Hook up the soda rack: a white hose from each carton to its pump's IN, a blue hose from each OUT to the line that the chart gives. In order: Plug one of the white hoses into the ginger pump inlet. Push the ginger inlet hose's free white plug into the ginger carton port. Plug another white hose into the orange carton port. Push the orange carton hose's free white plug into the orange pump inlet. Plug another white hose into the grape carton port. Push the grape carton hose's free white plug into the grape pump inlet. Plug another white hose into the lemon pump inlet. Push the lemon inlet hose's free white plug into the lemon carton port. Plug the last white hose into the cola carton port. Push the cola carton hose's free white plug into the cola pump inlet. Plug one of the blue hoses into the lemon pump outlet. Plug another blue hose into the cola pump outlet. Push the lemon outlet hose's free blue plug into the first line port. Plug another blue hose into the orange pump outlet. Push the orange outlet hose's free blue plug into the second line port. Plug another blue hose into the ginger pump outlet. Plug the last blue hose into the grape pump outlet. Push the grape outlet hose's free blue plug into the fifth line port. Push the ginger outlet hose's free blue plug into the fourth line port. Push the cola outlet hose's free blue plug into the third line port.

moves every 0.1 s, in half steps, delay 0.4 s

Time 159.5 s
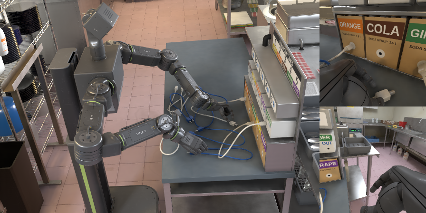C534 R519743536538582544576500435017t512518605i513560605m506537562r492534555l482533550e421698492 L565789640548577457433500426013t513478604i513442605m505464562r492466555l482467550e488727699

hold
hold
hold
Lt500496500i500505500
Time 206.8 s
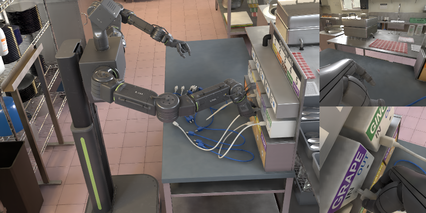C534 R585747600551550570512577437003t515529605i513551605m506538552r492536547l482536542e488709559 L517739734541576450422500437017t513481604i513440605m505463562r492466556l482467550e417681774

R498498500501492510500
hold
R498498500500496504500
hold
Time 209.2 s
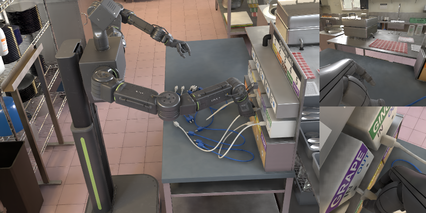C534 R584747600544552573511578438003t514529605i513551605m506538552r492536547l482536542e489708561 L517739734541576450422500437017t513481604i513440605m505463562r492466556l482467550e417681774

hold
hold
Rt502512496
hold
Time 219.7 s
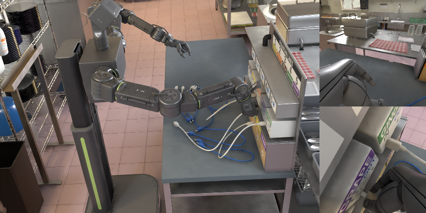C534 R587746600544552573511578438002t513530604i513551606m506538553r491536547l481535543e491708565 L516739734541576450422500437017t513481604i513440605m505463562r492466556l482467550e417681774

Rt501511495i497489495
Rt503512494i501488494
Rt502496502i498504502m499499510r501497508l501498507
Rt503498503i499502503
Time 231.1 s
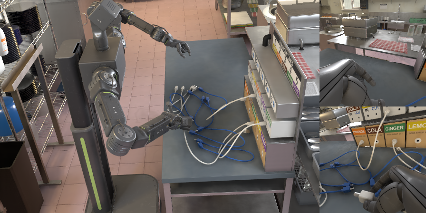C534 R503767614480563575597521509004t512528604i513552605m505538553r492535547l482535543e444717523 L516739734541576450422500437017t513481604i513440605m505463562r492466556l482467550e417681774

R507478435500540514500
R509484435502540514500
R513488436504540514500
R517496438508540515500
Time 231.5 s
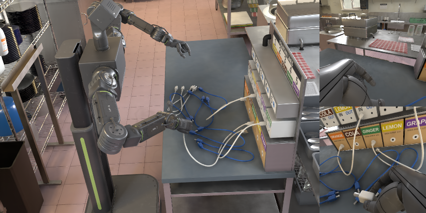C534 R505763602495563578594529483004t512528604i513552605m505538553r492535547l482535543e435710519 L516739734541576450422500437017t513481604i513440605m505463562r492466556l482467550e417682774

R519502439510540515500
R522504443514540515500
R522504445514540515500
R522504447516540512500
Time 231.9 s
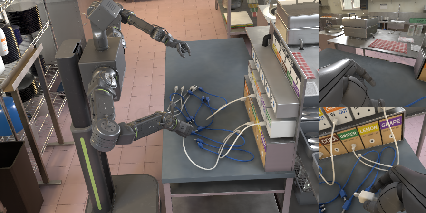C534 R507761593505562578587536466004t512528604i513552605m505538553r492535547l482535543e431706518 L516739734541576450422500437017t513481604i513440605m505463562r492466556l482467550e417682774

R522506447516538512500
R524508445516538512500
R522508443516538514500
R522508445514540515500
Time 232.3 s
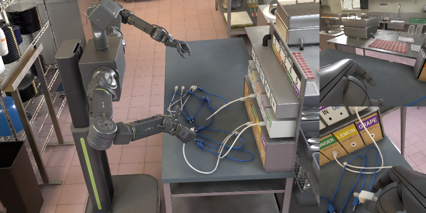C534 R511762585518557580574546451004t512528604i513552605m505538553r492535547l482535543e429704518 L517739734541576450422500437017t513481604i513440605m505463562r492466556l482467550e417682774

R522508445514540515500
R524506447514540515500
R524506445516540514500
R522504447516540514500
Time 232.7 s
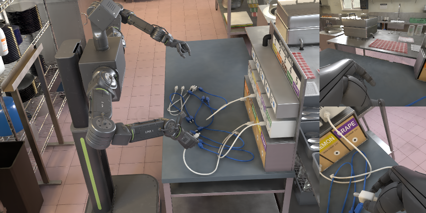C534 R516763576531552580559555442004t512528604i513552605m505538553r492535547l482535543e428703517 L517739734541576450422500437017t513481604i513440605m505463562r492466556l482467550e417682774

R522506447516538514500
R527510451516538512500
R535514454516538512500
R550520462515536508500
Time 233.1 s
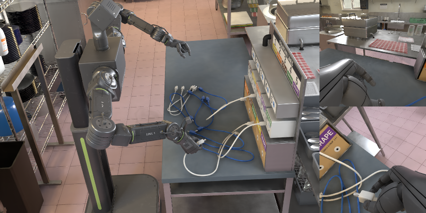C534 R520764567544548576541565435004t513528604i513551605m505538553r492535547l482535543e428703517 L516739734541576450422500437017t513481604i513440605m505463562r492466556l482467550e417682774

R563526473513534507500
R581534485513532505500e565552519
R594540495512530503500
R603546504512528501500
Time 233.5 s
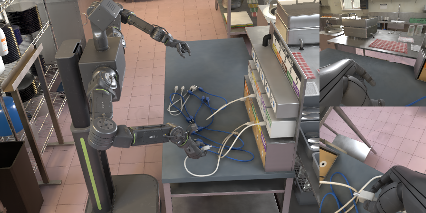C534 R525766559556545570522573435004t513528604i513551605m505538553r492535547l482535543e429704518 L516739734541576450422500437017t513481604i513440605m505463562r492466556l482467550e417682774

R608548510512526501500
R609546518510522499500
R610542526508518499500
R609538536504512500500
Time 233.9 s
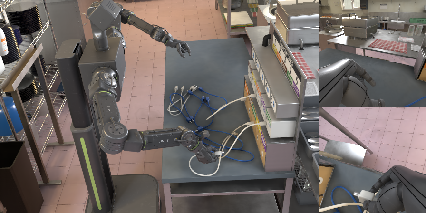C534 R539771556566542563509578438004t513528604i513551605m505538553r492535547l482535543e438712520 L516739734541576450422500437017t513481604i513440605m505463562r492466556l482467550e417682774

R607534542502508500500t503525489r500501500
R600526545
R587518542
R570510530
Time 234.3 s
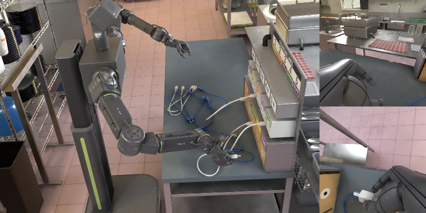C534 R556779559572538557502582443004t513528604i513551605m505538553r492535547l482535543e452722528 L517739734541576450422500437017t513481604i513440605m505463562r492466556l482467550e417682774

R552504516
R533500506
hold
hold
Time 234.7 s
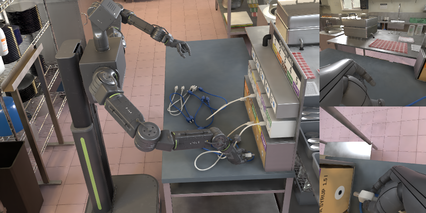C534 R572783565573538556501582443004t513528604i513551605m505538553r492536547l482535543e466729540 L517739734541576450422500437017t513481604i513440605m505463562r492466556l482467550e417682774

Rt503527488i505473487
hold
hold
hold
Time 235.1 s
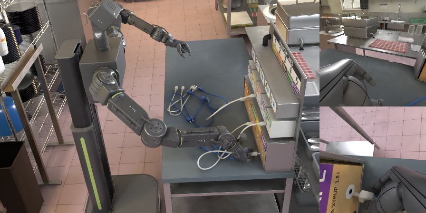C534 R578784567574538556501582443004t513528604i513551605m505538553r492536547l482535543e472730547 L517739734541576450422500437017t513481604i513440605m505463562r492466556l482467550e417682774

R500498498
R502496496500498502500
R503494492
R505494491500496504500
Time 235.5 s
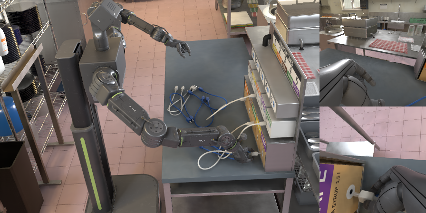C534 R578784567574538556501582443004t513528604i514552605m505538553r492536547l482535543e473730547 L517739734541576450422500437017t513481604i513440605m505463562r492466556l482467550e417682774

hold
hold
hold
hold
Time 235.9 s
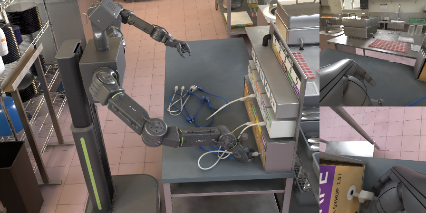C534 R578783566573539556500582443004t513529604i514552605m505538553r492536547l482535543e473730547 L517739734541576450422500437017t513481604i513440605m505463562r492466556l482467550e417682774

hold
hold
R500498500
R502500500
R504498498
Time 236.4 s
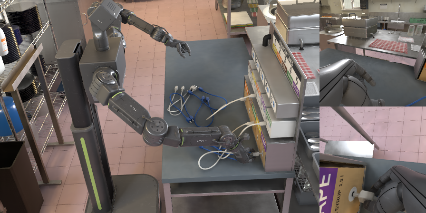C534 R579783565572539557500582443004t513529604i514552605m505538553r492536547l482535543e474729548 L517739734541576450422500437017t513481604i513440605m505463562r492466556l482467550e417682774

R504498498
R504498498
R504498498
R504498498
R504498498
R504498500
